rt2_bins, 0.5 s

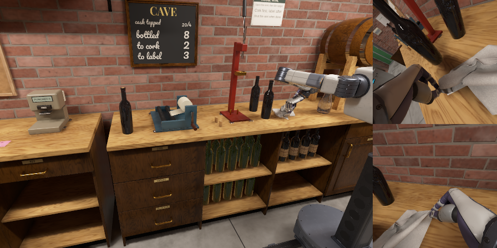R 648 -24 1030, 18 62 -77, 98 -11 15, 0, tips 15 42 126, 16 54 126, 7 45 62, -10 43 56, -22 42 51. L 498 142 967, 0 1 -100, -30 -95 -1, 0, tips 15 -38 123, 17 -53 124, 7 -45 63, -10 -43 56, -22 -42 51. Base. Camera -735 1271 1480, 89 -23 -39, -24 -97 1

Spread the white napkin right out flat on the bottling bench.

0 139 98 173 119 121 123 254 128 128 128 128 128 128 128 128 128 128 128 128 128 128 128 145 131 179 143 123 60 255 128 128 128 128 128 128 128 128 128 128 128 128 128 128 128 128 128 128
